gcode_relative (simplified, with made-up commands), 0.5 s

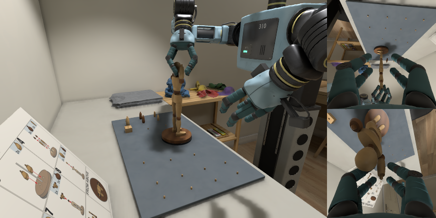R 453 81 1081, 12 33 -94, -93 36 1, 25, tips 18 -21 131, 19 20 131, -19 19 130, -19 -19 131. L 382 320 1005, 17 -65 -74, 97 24 0, 41, tips 18 28 131, 19 -29 131, -19 -28 131, -19 28 131. Base. Camera 634 685 1165, -18 -93 -34, -98 19 -2

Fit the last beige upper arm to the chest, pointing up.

T1 G91 G1 X16.9 Y24.4 Z47.7 A2.9 B-1.4 C-0.9 S25.3
T2 G91 G1 X0.0 Y0.0 Z0.0 A0.0 B0.0 C0.0 S40.5
